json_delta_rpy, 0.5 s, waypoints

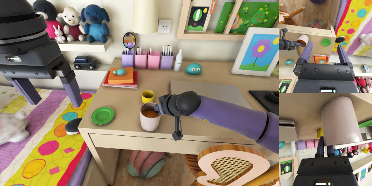R 483 -42 74, 56 36 -74, -50 87 5, 7. L 282 166 298, 0 0 -100, 0 100 0, 68. Camera 135 7 445, 76 6 -65, 8 -100 0

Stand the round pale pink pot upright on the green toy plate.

{"right": {"position": {"x": -0.3, "y": 5.9, "z": 23.8}, "rotation": {"roll": 0.2, "pitch": -0.1, "yaw": 0.0}, "grip": 0.00}, "left": {"position": {"x": -0.1, "y": -0.4, "z": 0.1}, "rotation": {"roll": 0.0, "pitch": -0.1, "yaw": 0.0}}}
